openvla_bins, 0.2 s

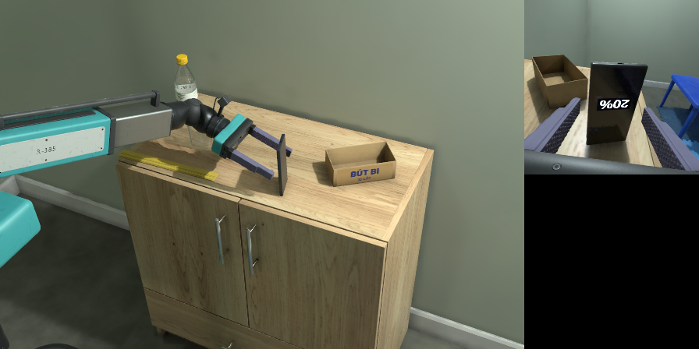R 41 -31 1726, 85 50 -17, -47 57 -67, 93. Camera 1943, -4 -78 -63

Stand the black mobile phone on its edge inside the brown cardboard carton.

127 126 130 136 139 152 186
